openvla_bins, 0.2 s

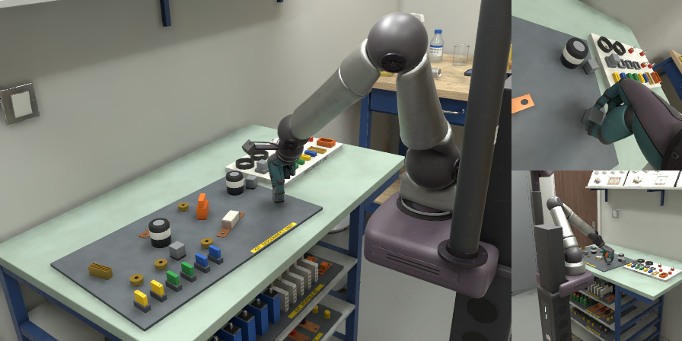R 57 55 1338, 4 91 42, -21 -40 89, 11, tips 15 28 124, 15 63 125, 6 43 65, -10 41 58, -21 40 52. Base. Camera 654, -4 -91 -41

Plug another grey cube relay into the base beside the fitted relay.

122 104 133 127 111 120 0 128 128 128 128 128 128 128 129 128 127 129 127 128 128 128 128 128 128
